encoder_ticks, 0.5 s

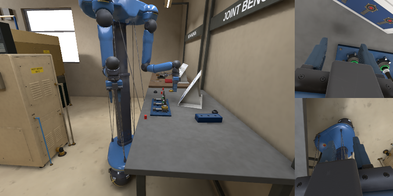R joints 20 -7 118 0 -111 0, 364 -318 148, 0 0 -100, -34 -94 0, 38. L joints 17 -14 117 1 -103 29, 334 292 107, 0 -1 -100, 72 -69 1, 66. Torso joints 842. Base. Camera 1101 -675 424, -73 61 -31, 64 77 0
2272,1968,3392,2047,784,2053,38,2243,1889,3379,2054,874,2377,66,842,0,0,2048

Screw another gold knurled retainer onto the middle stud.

2272,1968,3392,2047,783,2053,38,2483,1890,3347,2048,909,2806,66,842,0,0,2048
